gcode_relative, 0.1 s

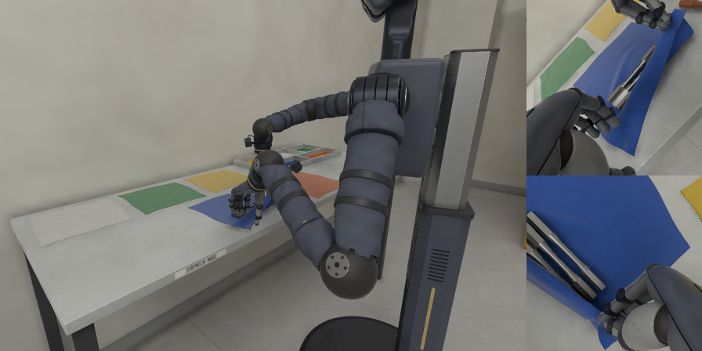R 423 -48 854, -59 5 -81, 81 -6 -59, 0, tips 14 44 123, 24 47 125, 3 48 126, -10 43 56, -22 42 51. L 390 160 848, 7 -5 -100, -82 56 -9, 50, tips 15 -14 125, 21 -79 125, 4 -79 125, -13 -80 121, -27 -82 109. Base. Camera 31 875 1211, 39 -87 -29, -91 -41 0

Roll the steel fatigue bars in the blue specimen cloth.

G4 P0
